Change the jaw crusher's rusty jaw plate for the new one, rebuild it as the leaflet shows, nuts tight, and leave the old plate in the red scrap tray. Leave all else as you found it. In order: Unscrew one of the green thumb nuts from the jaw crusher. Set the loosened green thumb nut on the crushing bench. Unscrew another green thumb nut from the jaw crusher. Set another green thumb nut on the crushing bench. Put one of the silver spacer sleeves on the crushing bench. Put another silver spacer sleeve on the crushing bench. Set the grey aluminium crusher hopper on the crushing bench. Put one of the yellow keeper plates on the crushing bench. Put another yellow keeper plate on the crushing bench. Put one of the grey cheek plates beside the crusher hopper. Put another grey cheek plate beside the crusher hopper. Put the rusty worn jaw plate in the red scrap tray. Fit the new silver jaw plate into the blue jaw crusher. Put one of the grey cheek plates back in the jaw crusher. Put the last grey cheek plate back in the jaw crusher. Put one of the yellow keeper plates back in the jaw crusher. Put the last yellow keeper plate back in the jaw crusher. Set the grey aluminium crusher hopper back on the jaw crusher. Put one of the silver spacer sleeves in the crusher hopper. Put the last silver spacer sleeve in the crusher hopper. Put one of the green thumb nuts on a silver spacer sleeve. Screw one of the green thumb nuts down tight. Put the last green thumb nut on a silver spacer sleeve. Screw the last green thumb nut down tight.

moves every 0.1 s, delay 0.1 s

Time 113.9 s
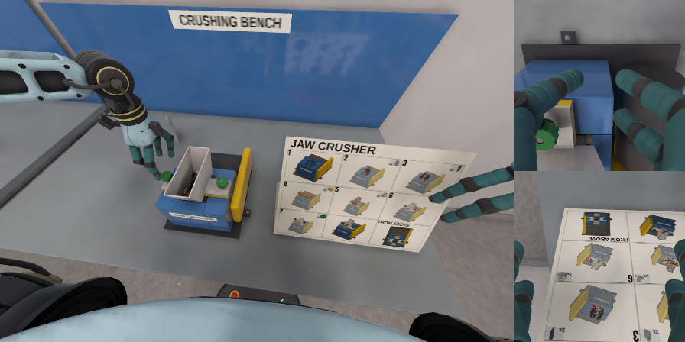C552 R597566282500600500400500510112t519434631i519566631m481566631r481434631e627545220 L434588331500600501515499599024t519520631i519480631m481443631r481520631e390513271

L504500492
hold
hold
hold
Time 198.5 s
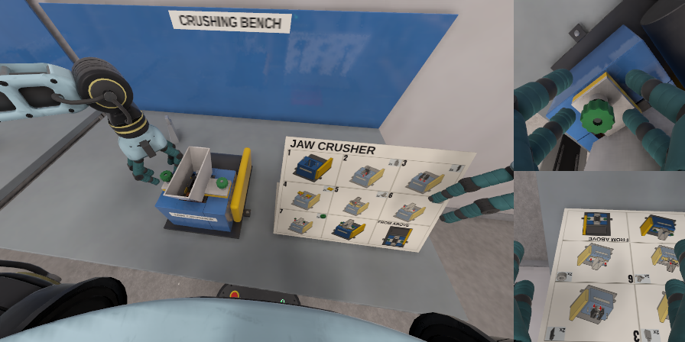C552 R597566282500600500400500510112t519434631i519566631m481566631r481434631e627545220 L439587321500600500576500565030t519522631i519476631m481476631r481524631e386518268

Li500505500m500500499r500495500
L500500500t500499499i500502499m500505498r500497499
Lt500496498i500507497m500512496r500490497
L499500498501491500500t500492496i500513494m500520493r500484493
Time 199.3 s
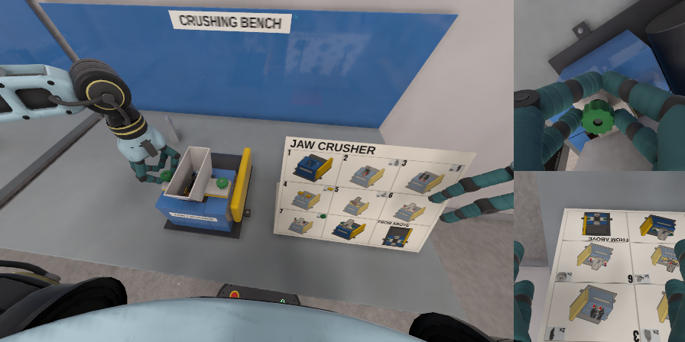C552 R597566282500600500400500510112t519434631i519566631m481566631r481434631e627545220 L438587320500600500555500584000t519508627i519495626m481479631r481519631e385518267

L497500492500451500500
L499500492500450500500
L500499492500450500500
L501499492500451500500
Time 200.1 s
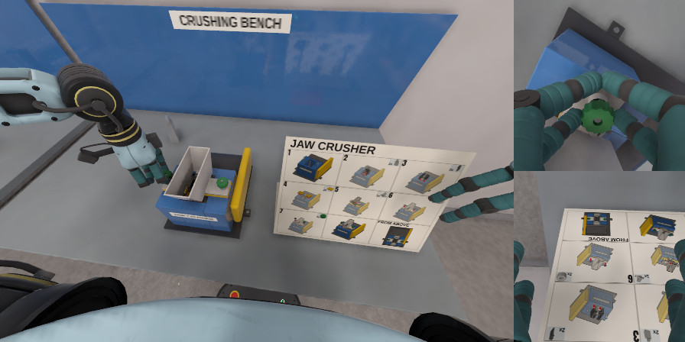C552 R597566282500600500400500510112t519434631i519566631m481566631r481434631e627545221 L438587315500600501451499587000t519508628i519495626m481479631r481519631e386513262

hold
hold
hold
L499498502500516500500i500504498
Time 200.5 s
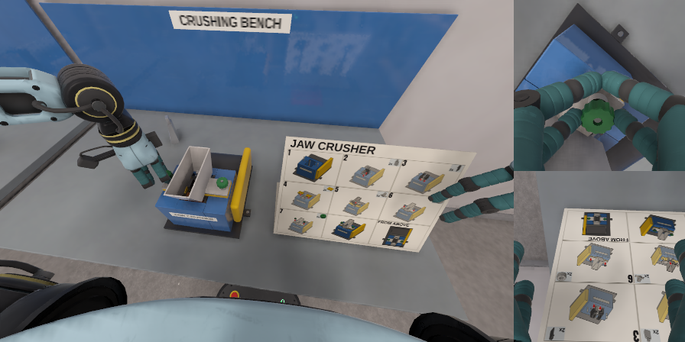C552 R597566282500600500400500510112t519434631i519566631m481566631r481434631e627545221 L438587315500600500445499584000t519508628i519495626m481479631r481519631e387512262

L498498504500532500500t500503501i500498501m500515495r500488496
L498498506500544500500t500513503i500486504m500502499r500500499
L498498507500548500500t500519503i500478505m500494500r500508500
L499499507500550499500t500516502i500480504m500493500r500509500
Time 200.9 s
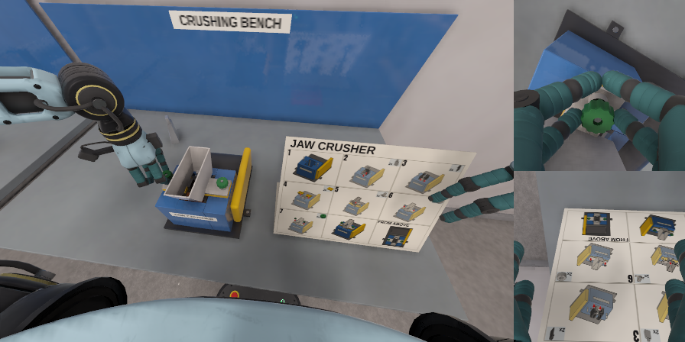C552 R597566282500600500400500510112t519434631i519566631m481566631r481434631e627545221 L437587317499600500477500597010t519515630i519489628m481478631r481520631e386515264

L500499507500550499500m500493500r500509501
L502501506500549500500m500496499r500504500
L503500506501549500500i500497500m500499500
L504501506501549500500
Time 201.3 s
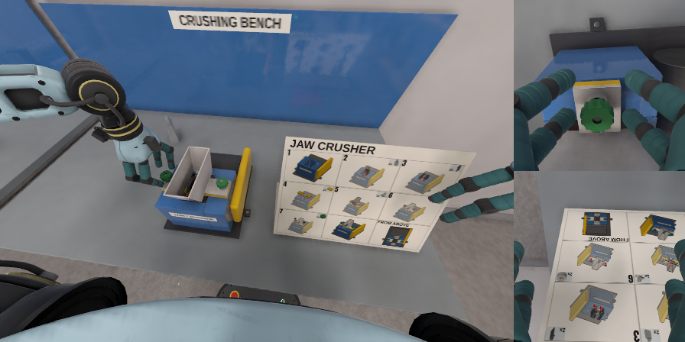C552 R597566282500600500400500510112t519434631i519566631m481566631r481434631e627545220 L438587319500600500534500594038t519527631i519473631m481471631r481528631e385517266

L504501505501547499500
L503500504500533499500
L501500501500518500500
hold
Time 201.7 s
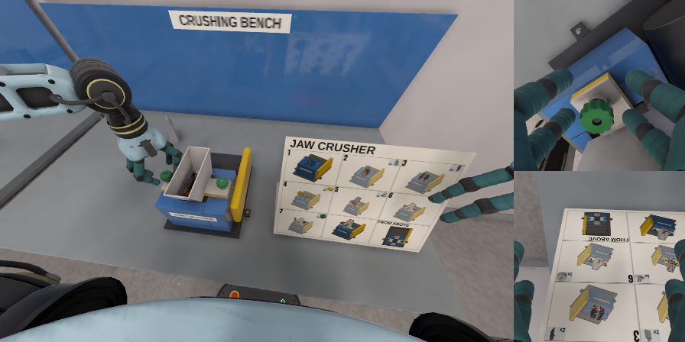C552 R597566282500600500400500510112t519434631i519566631m481566631r481434631e627545220 L439587321501600500573500568040t519527631i519472631m481472631r481528631e386518268

hold
L500499499
hold
Lt500489500i500512500m500512500r500489500
hold
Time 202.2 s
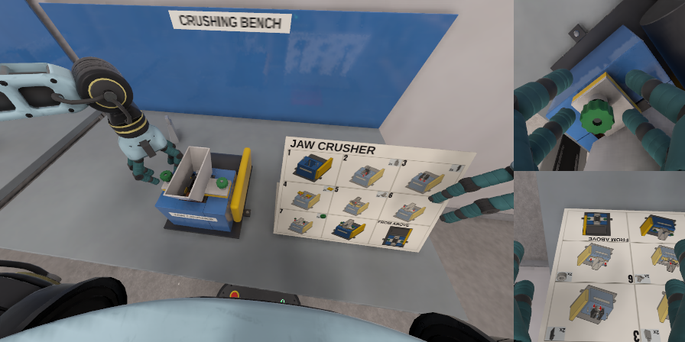C552 R597566282500600500400500510112t519434631i519566631m481566631r481434631e627545220 L439587321500600500576500565039t519527631i519472631m481472631r481528631e386517268

Lt500490500i500511500m500512500r500489500
Lt500500499i500503498m500504498r500498499
Lt500498498i500506496m500510495r500493496
Lt500494497i500512494m500518493r500485494
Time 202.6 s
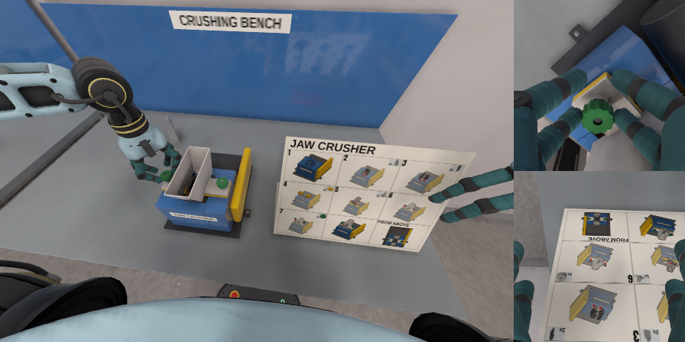C552 R597566282500600500400500510112t519434631i519566631m481566631r481434631e627545221 L439587321500600500576500565019t519518630i519483630m481478632r481520631e386518268

Lt500492497i500513495m500519493r500484494
Lt500495498
Li500504498m500518493
Li500501500
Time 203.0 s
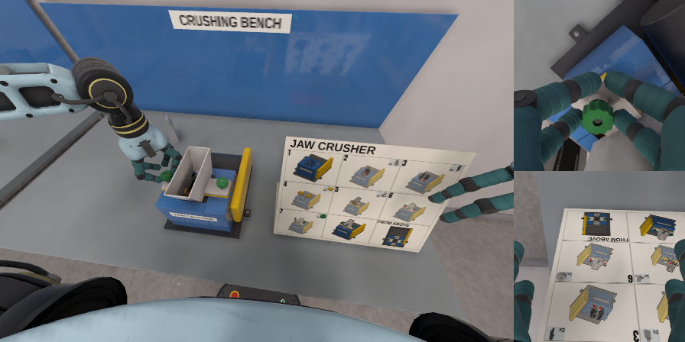C552 R597566282500600500400500510112t519434631i519566631m481566631r481434631e627545220 L439587321500600500576500565000t519511627i519495626m481479631r481519630e386518268

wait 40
L499499498500491500500e498504499
L498499497500476500500
L496499495500462499500
L496499493500454499500
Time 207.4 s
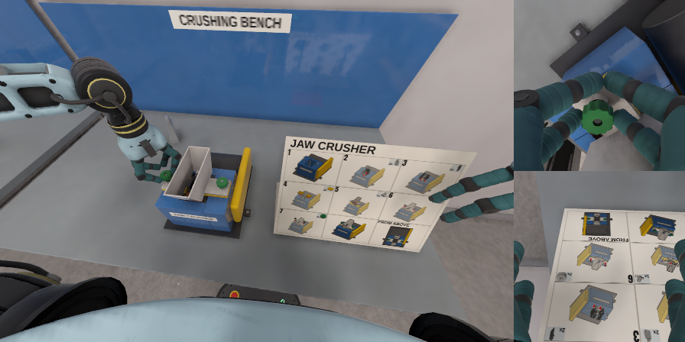C552 R597565282500600500400500510112t519434631i519566631m481566631r481434631e627545221 L439587321500600500565500576000t519511627i519495626m481479631r481518630e385518267

L496499492500451500500
L498499492500450500500
L499499492500450500500
L500499491500450500500
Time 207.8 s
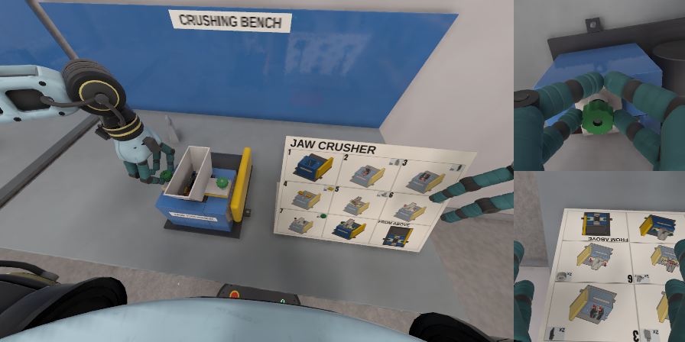C552 R597565282500600500400500510112t519434631i519566631m481566631r481434631e627545221 L437587318500600501515499599000t519511627i519495626m481479631r481518630e385517264

L501499491500450500500e502492495
L502499492500450500500
L502499494500459500500
L501499496500474500500
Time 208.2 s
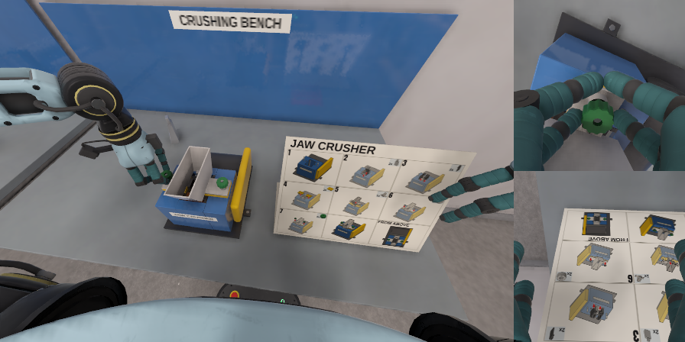C552 R597566282500600500400500510112t519434631i519566631m481566631r481434631e627545221 L438588316500600501460499592000t519511627i519495626m481479631r481518630e386514262

hold
hold
hold
hold
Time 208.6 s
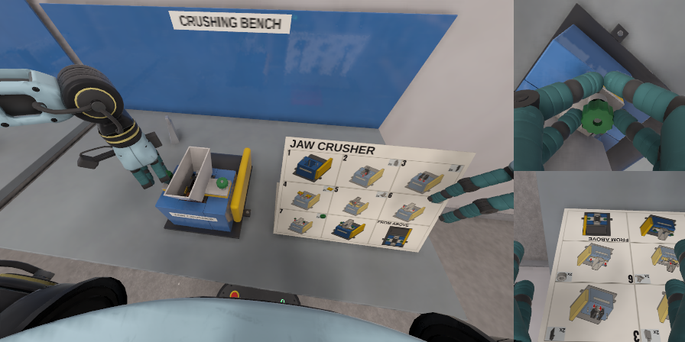C552 R597566282500600500400500510112t519434631i519566631m481566631r481434631e627545221 L438588315500600501446499584000t519511627i519495626m481479631r481518630e386513262

hold
L499499502500516500500t500501500i500499500m500517494r500486495
L498499504500531500500t500506501i500493502m500510496r500493497
L498499506500543500500t500513503i500483504m500499499r500503500
L498499507500548500500t500516504i500478505m500493500r500509501
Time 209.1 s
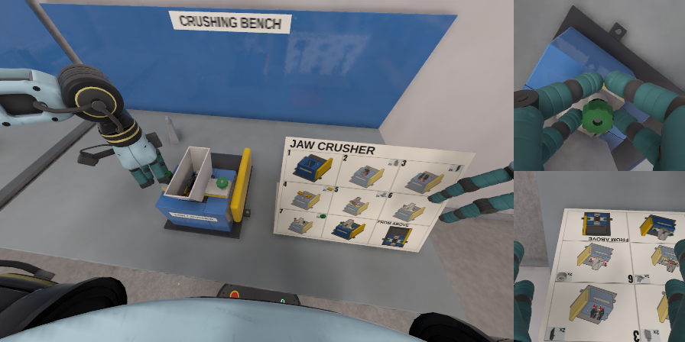C552 R597566282500600500400500510112t519434631i519566631m481566631r481434631e627545220 L437588316500600500464500593006t519514628i519492626m481479631r481519630e385515263

L499499507500549500500m500493501r500510502
L500499506500549500500m500493501r500508501
L501500505500549500500m500497500r500504500
L502500506501549499500r500501500
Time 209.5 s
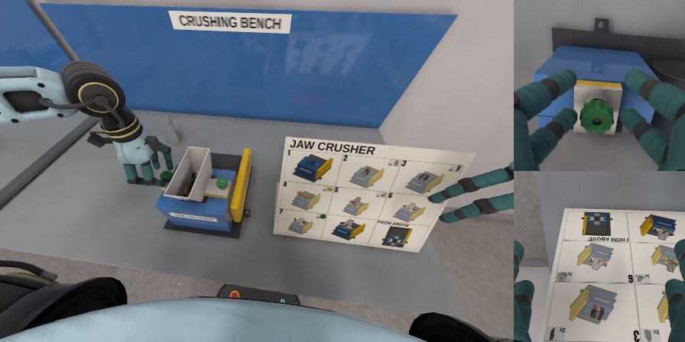C552 R597566282500600500400500510112t519434631i519566631m481566631r481434631e627545220 L437587318500600500520500598039t519528631i519473631m481472631r481528631e385517265

L503500506501549499500
L503500506500547500500m500501500
L503500504500534500500
hold
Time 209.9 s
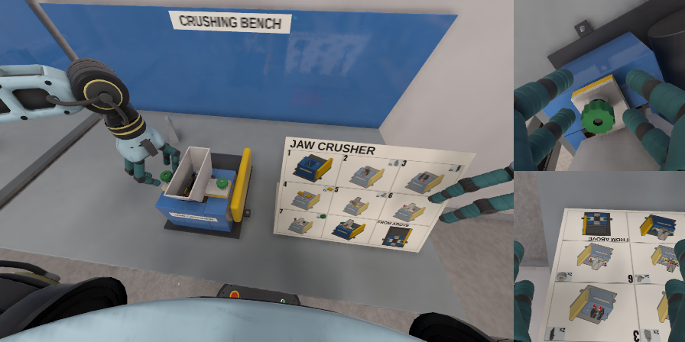C552 R597566282500600500400500510112t519434631i519566631m481566631r481434631e627545220 L438587321500600500569500573040t519528631i519472631m481472631r481528631e385518268

hold
hold
hold
hold
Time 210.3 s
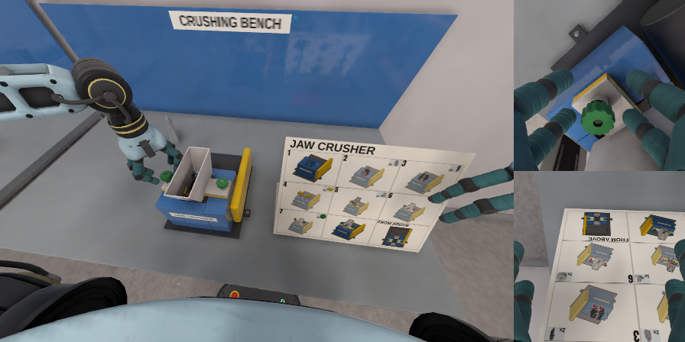C552 R597566282500600500400500510112t519434631i519566631m481566631r481434631e627545220 L439588321500600500576500566040t519528631i519472631m481472631r481528631e385518268

Lt500488500i500511500m500512500r500488500
Li500512500
Lt500492500i500511500m500511500r500489500
Lt500499499i500503499m500504499r500496499
Lt500497498i500507497m500511496r500490496
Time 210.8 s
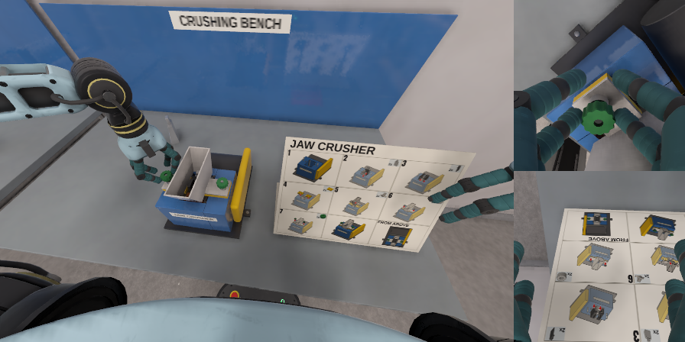C552 R597566282500600500400500510112t519434631i519566631m481566631r481434631e627545220 L439587321500600500575500566019t519518631i519483631m481478632r481520632e385518268

Lt500492496i500512494m500518493r500483493
Lt500491496i500513494m500519492r500483492
Lt500494497i500509496
Lt500498499i500503499
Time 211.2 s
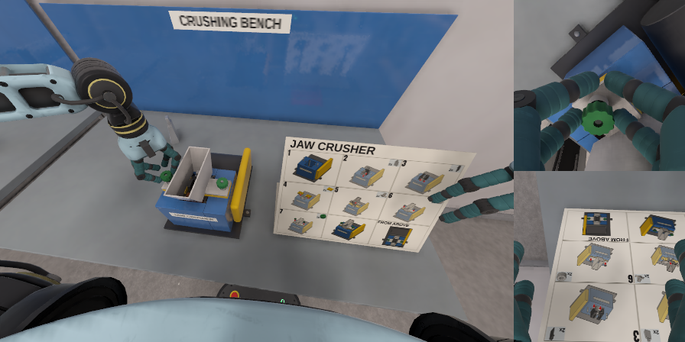C552 R597566282500600500400500510112t519434631i519566631m481566631r481434631e627545220 L439588321500600500575500566000t519510627i519495625m481479631r481519630e385518268

hold
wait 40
L499499498500492500500e498504498
L497499496500476500500
L496499493500463500500
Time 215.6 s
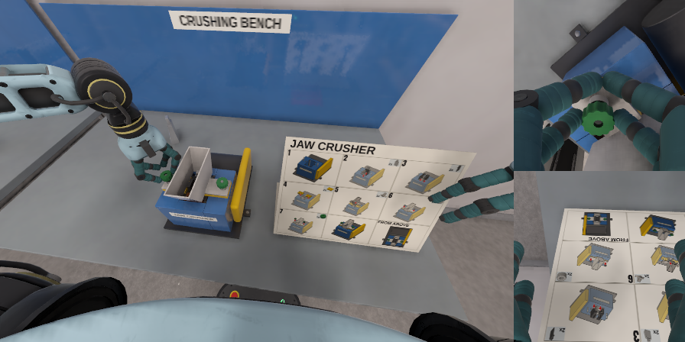C552 R597566282500600500400500510112t519434631i519566631m481566631r481434631e627545220 L438587321500600500569500572000t519510627i519495626m481480631r481519630e385518268

L496499492500454500500
L497499491500452500500
L499499491500451500500
L500499491500451500500
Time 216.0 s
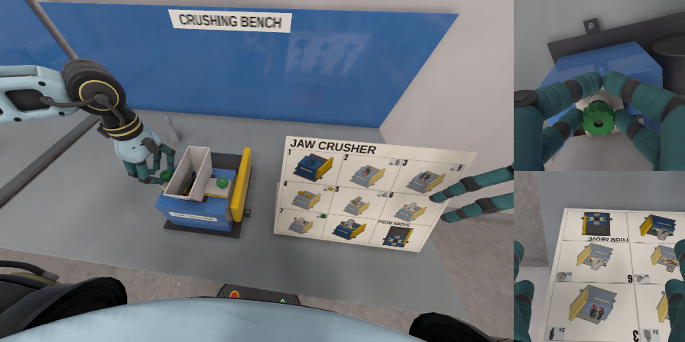C552 R597565282500600500400500510112t519434631i519566631m481566631r481434631e627545221 L437587318500600500522500598000t519510627i519495626m481480631r481519630e385517265

L501499491500451500500e501493495
L503499491500451500500
L504499492500450500500
L504499493500459500500
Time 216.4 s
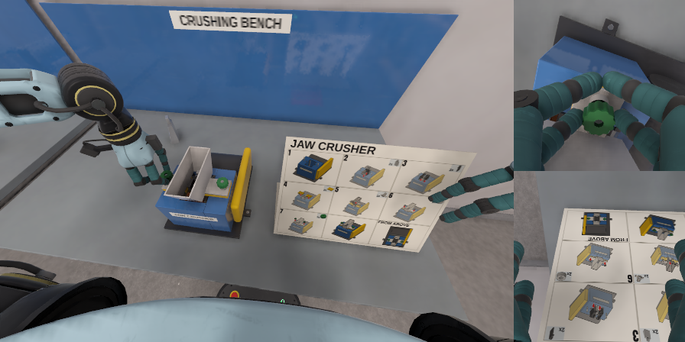C552 R597566282500600500400500510112t519434631i519566631m481566631r481434631e627545220 L438588316500600501466499594000t519510627i519495626m481480630r481519630e385515263

L503498496500474500500
hold
L501499499
hold
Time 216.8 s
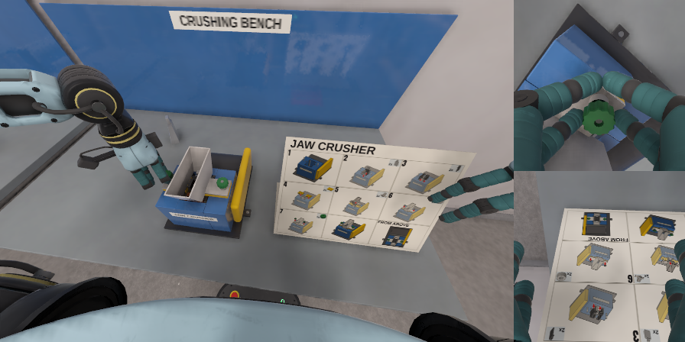C552 R597566282500600500400500510112t519434631i519566631m481566631r481434631e627545220 L438588315500600500445499584000t519510627i519495626m481480630r481519630e386513262

hold
hold
L500499502500517500500t500501500i500499500m500515494r500485494
L498499505500532500500t500507502i500491503m500507498r500493498
L498499507500544500500t500515504i500482505m500496500r500504500
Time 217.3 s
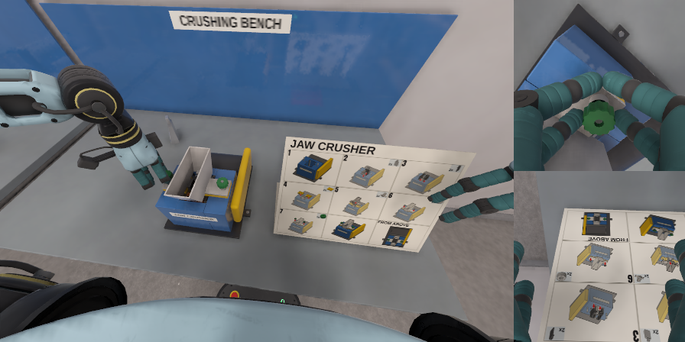C552 R597566282500600500400500510112t519434631i519566631m481566631r481434631e627545220 L438588315500600500453500588000t519510627i519494626m481480630r481520630e386514263

L498499508500549500500t500517504i500479505m500492501r500508501
L500499508500550500500t500512502m500492501r500509501
L500498508500550500500
L501499507500550500500m500498500r500503500
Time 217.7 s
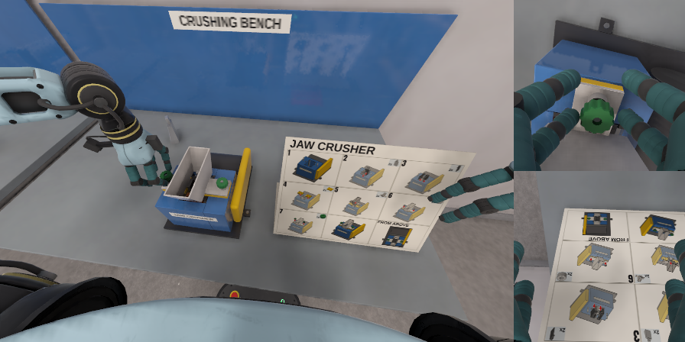C552 R597566282500600500400500510112t519434631i519566631m481566631r481434631e626545220 L437587318500600500506500600037t519527631i519475631m481473631r481526631e385517265

L502499507501549499500
L503500506501549499500
L503500505501546499500e499507507
L502500503500533500500
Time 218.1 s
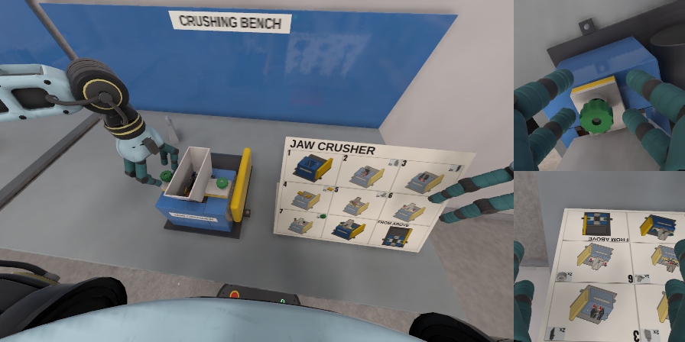C552 R597566282500600500400500510112t519434631i519566631m481566631r481434631e627545220 L438587321500600500559500581040t519528631i519472631m481472631r481528631e385518268

L501500501500518500500
L500500500
hold
hold
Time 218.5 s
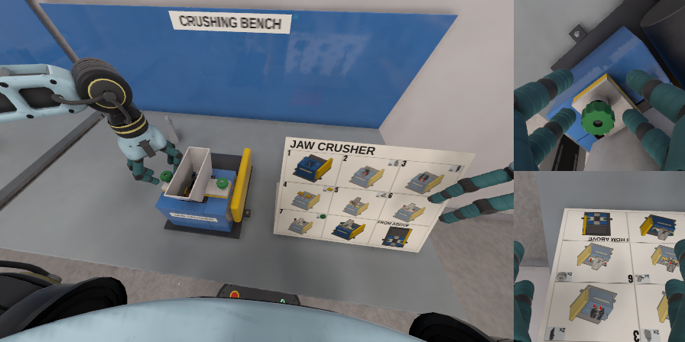C552 R597566282500600500400500510112t519434631i519566631m481566631r481434631e627545220 L439588321500600500575500566040t519528631i519472631m481472631r481528631e385519268

hold
Lt500488500i500512500m500512500r500488500
hold
Lt500489500i500511500m500511500r500489500
Lt500498499i500504498m500505498r500496498
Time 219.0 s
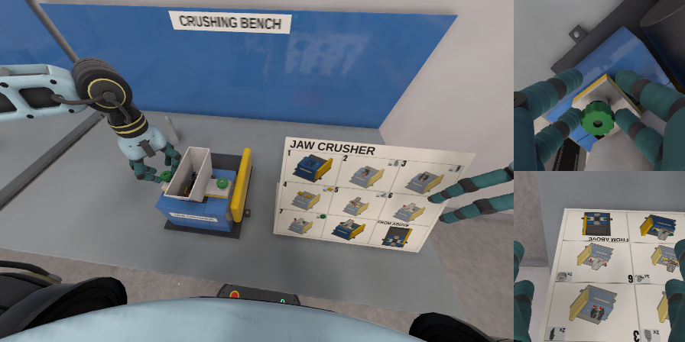C552 R597566282500600500400500510112t519434631i519566631m481566631r481434631e627545220 L438588321500600500575500566019t519517631i519483631m481479632r481520632e385519268

Lt500497497i500508496m500512495r500490495
Lt500493496i500514494m500519492r500483493
Lt500492496i500513494m500520492r500482493
Lt500495498i500509496
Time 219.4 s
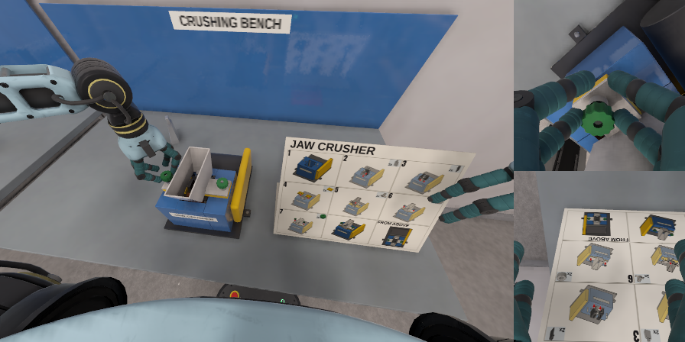C552 R597566282500600500400500510112t519434631i519566631m481566631r481434631e627545220 L439588321500600500575500566000t519511627i519494626m481480631r481519630e385519268

Li500503498
hold
Li500501500
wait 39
L500499498500492500500
L498499495500476500500
L497499493500462500500
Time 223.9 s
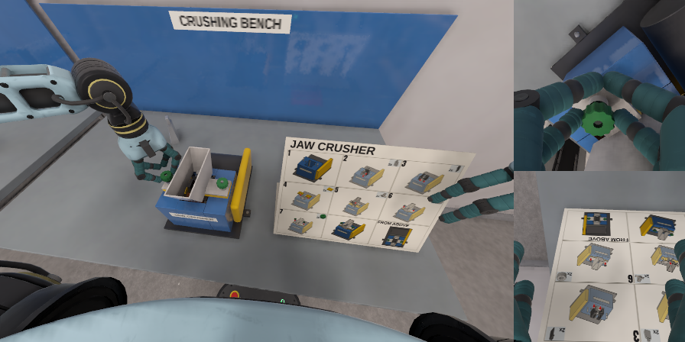C552 R597566282500600500400500510112t519434631i519566631m481566631r481434631e627545220 L438588321500600500572500569000t519510627i519496626m481480631r481519630e385519268

L497499491500454500500
L497499491500451500500e498499491
L498499490500451500500
L500500490500450500500
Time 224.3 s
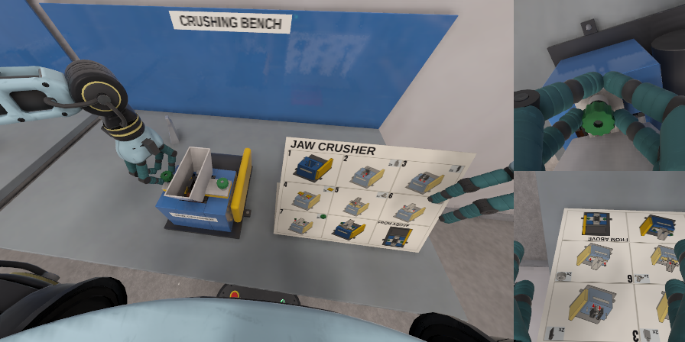C552 R597566282500600500400500510112t519434631i519566631m481566631r481434631e627545220 L437587319500600500529499596000t519510627i519496626m481480631r481519630e384518265

L501500490500450500500
L503499491500450500500
L504499492500450500500
L504499493499459500500e504491498
